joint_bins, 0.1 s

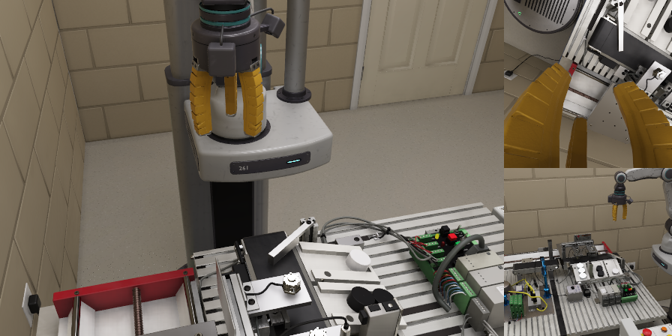R joints 14 11 92 77 33, 414 -85 302, 0 0 -100, 73 69 0, 55. Torso joints 530. Camera 1014 -198 652, -80 19 -57, 24 97 0

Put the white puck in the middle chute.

115 132 133 118 165 137 128
